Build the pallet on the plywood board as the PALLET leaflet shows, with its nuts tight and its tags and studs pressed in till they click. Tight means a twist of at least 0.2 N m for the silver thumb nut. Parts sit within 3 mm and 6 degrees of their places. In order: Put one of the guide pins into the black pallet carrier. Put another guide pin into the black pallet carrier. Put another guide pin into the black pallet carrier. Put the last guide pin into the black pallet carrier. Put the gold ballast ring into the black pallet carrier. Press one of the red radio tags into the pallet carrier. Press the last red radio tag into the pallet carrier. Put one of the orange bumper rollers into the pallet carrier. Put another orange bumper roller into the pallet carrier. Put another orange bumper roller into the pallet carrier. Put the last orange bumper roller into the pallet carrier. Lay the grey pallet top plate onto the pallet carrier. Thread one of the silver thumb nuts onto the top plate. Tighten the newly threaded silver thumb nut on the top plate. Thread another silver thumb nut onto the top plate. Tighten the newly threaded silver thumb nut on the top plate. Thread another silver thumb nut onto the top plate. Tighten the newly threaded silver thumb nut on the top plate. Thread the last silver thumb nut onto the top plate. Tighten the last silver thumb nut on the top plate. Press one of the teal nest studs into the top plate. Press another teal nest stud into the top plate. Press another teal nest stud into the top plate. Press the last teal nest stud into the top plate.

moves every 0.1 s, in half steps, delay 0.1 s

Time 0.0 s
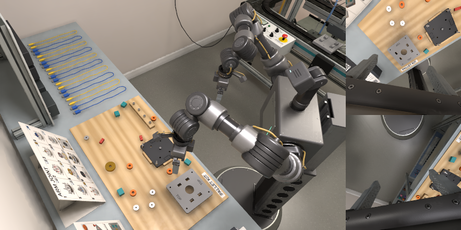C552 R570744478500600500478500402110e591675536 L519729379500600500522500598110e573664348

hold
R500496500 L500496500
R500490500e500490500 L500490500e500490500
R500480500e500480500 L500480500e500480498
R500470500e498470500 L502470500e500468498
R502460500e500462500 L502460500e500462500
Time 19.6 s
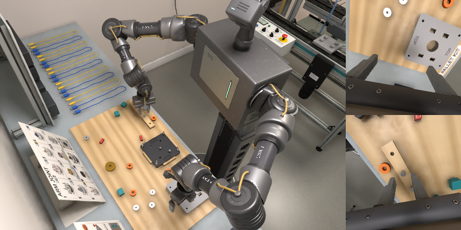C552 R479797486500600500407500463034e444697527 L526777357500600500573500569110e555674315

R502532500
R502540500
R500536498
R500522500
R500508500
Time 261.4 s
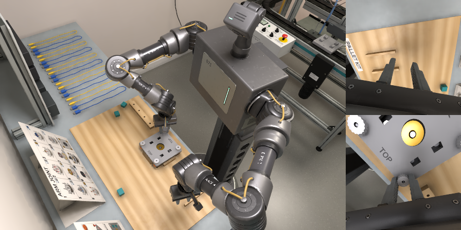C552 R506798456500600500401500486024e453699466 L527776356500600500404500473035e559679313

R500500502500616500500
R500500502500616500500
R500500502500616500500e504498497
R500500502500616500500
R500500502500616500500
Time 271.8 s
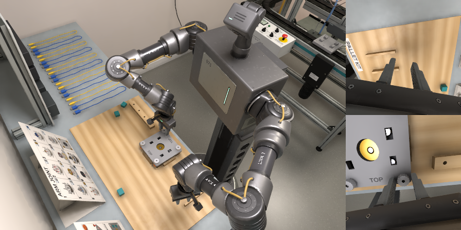C552 R506798457500600500417500556035e453699466 L527776356500600500404500473035e559679313

R500500500500386500500
R500500500500386500500
R500500500500388500500
R500500500500388500500e496498501
R500500502500386500500
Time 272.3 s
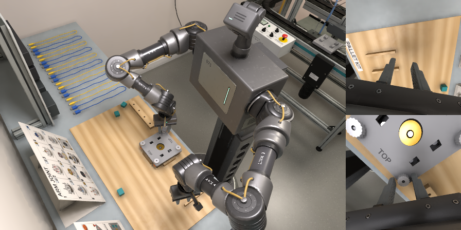C552 R506798456500600500408500461035e453700466 L527776356500600500404500473035e559679313

R500498502500386500500
R500498500500386500500e498500502
R500500500500386500500
R500500500500386500500e498498500
R500500500500386500500
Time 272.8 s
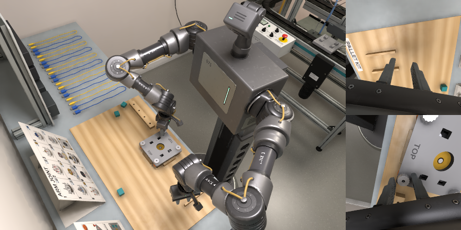C552 R506798457500600500483500401035e453700466 L527776356500600500404500473035e559679313

R500500500500388500500
R500500500500388500500e498500502
R500500500500392500464
R500500500500422500500
hold
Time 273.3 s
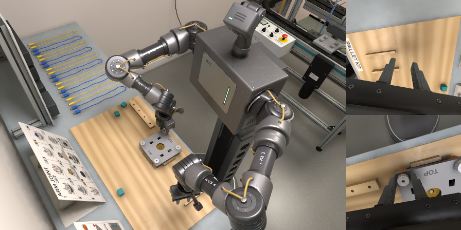C552 R506798457500600500567500426025e453700467 L526776356500600500404500473035e559679313

R500500500500530500500
R500500500500584500500e500498498
R500500500500612500500
R500500500500616500500e499494496
R500500500500616500500
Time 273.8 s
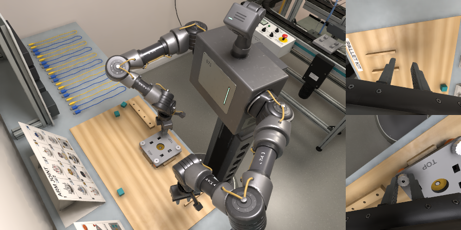C552 R506798457500600500509500400025e453700466 L527776356500600500404500473035e559679313

R500500500500616500500
R500500500500616500500
R500500500500616500500e500498498
R500500500500616500500
R500500500500616500500
